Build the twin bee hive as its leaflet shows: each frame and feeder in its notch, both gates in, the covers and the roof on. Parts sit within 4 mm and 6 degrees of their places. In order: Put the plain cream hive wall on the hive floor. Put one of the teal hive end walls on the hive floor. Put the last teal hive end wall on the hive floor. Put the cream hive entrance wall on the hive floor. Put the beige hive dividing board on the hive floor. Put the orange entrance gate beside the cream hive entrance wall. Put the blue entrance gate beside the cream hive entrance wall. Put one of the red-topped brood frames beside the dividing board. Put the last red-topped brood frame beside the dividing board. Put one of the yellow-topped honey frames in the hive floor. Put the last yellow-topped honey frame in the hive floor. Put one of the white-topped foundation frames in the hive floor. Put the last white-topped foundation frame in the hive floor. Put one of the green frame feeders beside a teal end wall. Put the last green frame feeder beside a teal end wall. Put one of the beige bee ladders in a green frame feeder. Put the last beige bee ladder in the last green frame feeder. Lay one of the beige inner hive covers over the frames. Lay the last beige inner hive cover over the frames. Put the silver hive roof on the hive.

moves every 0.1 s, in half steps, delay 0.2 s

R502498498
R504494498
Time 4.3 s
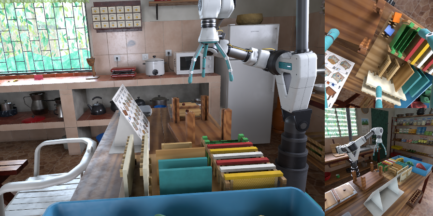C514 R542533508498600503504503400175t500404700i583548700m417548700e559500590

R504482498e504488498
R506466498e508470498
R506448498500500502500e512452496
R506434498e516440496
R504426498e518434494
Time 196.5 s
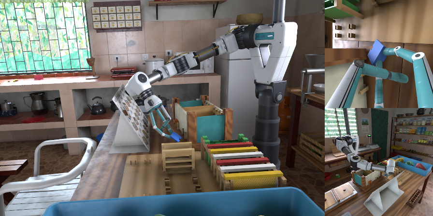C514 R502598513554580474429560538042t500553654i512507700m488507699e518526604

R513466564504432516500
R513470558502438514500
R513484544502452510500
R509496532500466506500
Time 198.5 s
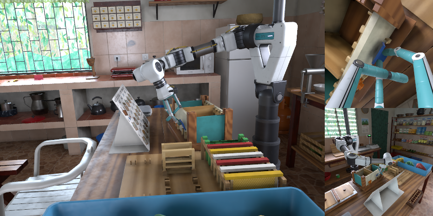C514 R514589536545589511413546484040t500553654i511508700m489508698e515517613

hold
R508496500
hold
hold
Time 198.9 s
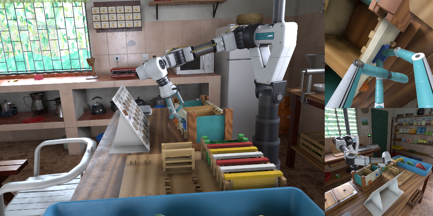C514 R517587536545589511413546484040t500553654i510508700m489508698e515517614

Ri501497499m500498501
Ri500495498m500496502
R504498502496500498500i499492498m501494502
R504498504490500498500i497491497m503492501
R504498506486500496500i494490497m504491499
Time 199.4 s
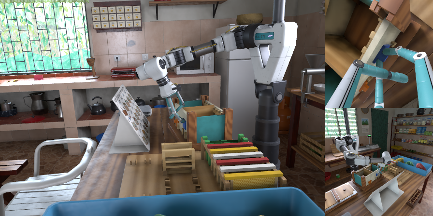C514 R517587536545589511413546484044t500553654i514508700m487508700e515517614

R504496500500500500500i492491497m505491497
hold
hold
hold
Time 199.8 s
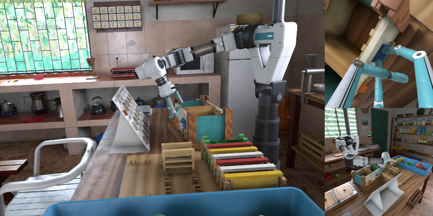C514 R516587537546589507413546482042t500553654i514506699m488506701e515518617

hold
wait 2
R508498502498500498500
R506500504492500498500
R506500506486500496500
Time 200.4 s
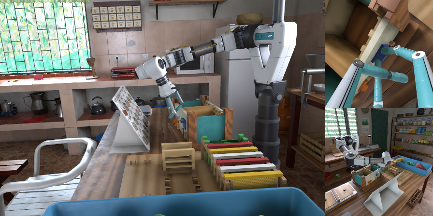C514 R516587536545589509413546483041t500553654i513504699m487505701e515517616

R506500508482500496500
R506500508482500496500
R508502510482500496500
R506502508480500496500
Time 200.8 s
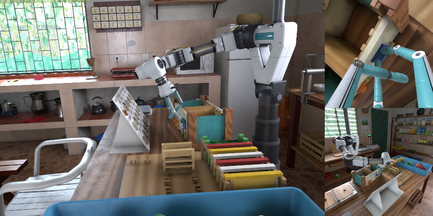C514 R516587537546589504413546481041t500553654i513504699m488504700e516518619

R506502510480498496500
R506504510480498496500
R506504510482500496500
R506506506486500496500i497504500m501503499
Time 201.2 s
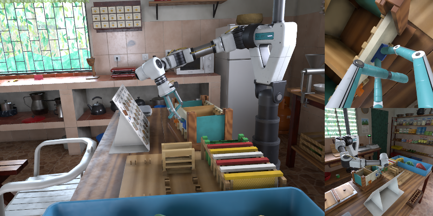C514 R516587537548588495414545476041t500553654i514504699m488504700e517520625

R508508504i495506500m502506498
R506510502i494508500m503507497
R502508498i493505499m505504497
R500506500i493500498m507499497
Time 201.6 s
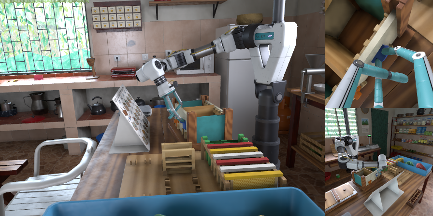C514 R516588538550586488415545472043t500553654i513508700m486508700e519522630

R502504504i492494497m509494499
R502502508
R502502510
R504502504506500502500i496499499m499499501
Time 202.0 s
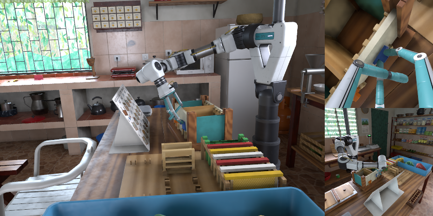C514 R516589538550586488415545471044t500553654i513510700m488509698e519523630

R502498498500500500500i493498498m498498501
Ri490498498m496498502
Ri487498497
R504498500i487499497m500499500
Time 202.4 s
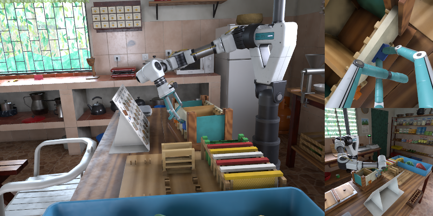C514 R516589539550586488415545472042t500553654i515507700m488507700e519523631

Ri489501497m504500498
hold
hold
R504498498504500500500
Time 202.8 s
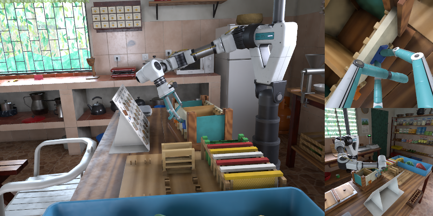C514 R516589539550586487415545471041t500553654i509505699m483506701e519523631

R504496496510500502500
R504494490518500504500
R506490488524500505500
R506488486528500505500
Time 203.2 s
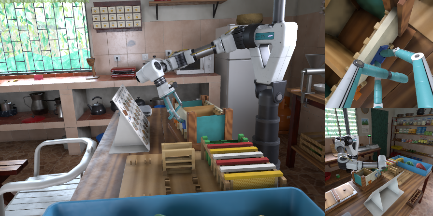C514 R516589539550586488415545472041t500553654i508506698m483507701e519523630

R506486484530500507500
R506486486526500507500
R506488490522500504500
R504490492
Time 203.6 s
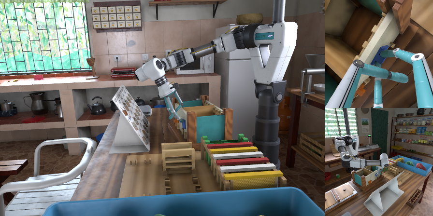C514 R516588538548588500414547478042t500553654i507507698m482508701e517520622

R504494496508500502500
R502496498
hold
hold
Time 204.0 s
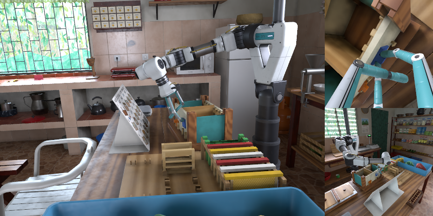C514 R517587537546588509413547483042t500553654i507507698m482508701e515518617

R502498498
R502500494506500502500
R504500490512500502500
R506502488516500504500
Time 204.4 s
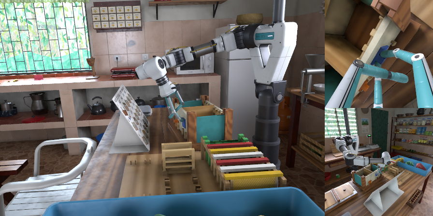C514 R517587537546589509413547483042t500553654i507507698m482508701e515518616

R506502484518500504500
R506502486518500504500
R506502486518500504500
R506502486518500504500
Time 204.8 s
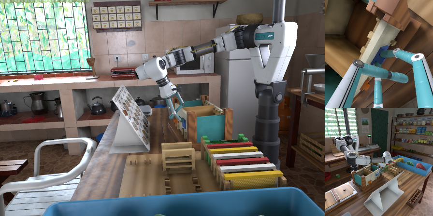C514 R517587536544588515412546487042t500553654i507507698m482508701e515517611

R506502486518500504500
R506502486518500504500e501490454
R506502488516500502500e499484456
R506504492512500502500e499482468
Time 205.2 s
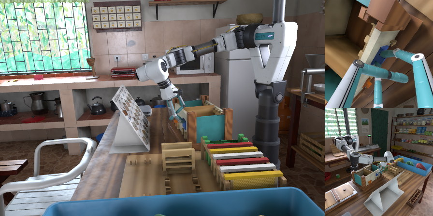C514 R517588534542587524411546491042t500553654i507507698m482508701e515516604

R504506496e498486482
R504508498e500494494
R504510500e500500498
R504510500
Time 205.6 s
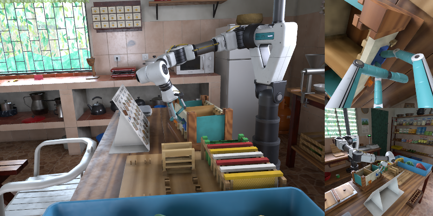C514 R518589533541586530411545494043t500553654i507507698m482508701e515513598

R504508500
R504506496
R504502494
R506500490
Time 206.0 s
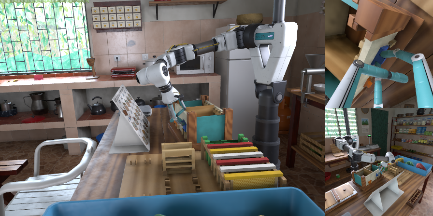C514 R518590533541586530411545494043t500553654i507507698m482508701e515513598

R506500492496500500500
R504500500486500498500
R502502510476500495500
R500502518470500493500
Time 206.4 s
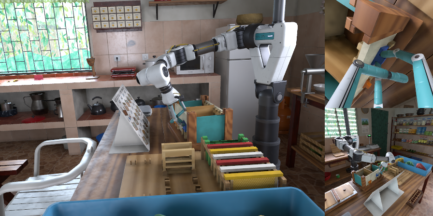C514 R518591532541586530411545494043t500553654i506507698m482509701e515514597

R498504518468500493500i509498502m513496497
R500504516474500495500i514497503m519494495
R500508510480500496500i515496502m521494494
R504498498500500500500i508496501m519494494
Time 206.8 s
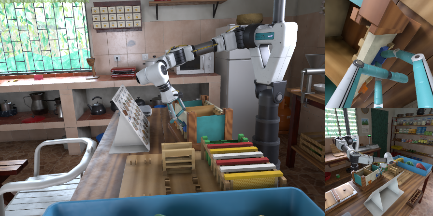C514 R517592534544588518412546488043t500553654i509508699m483508701e514515607

Ri496496498m510496496
Ri488497497m500499500
hold
hold
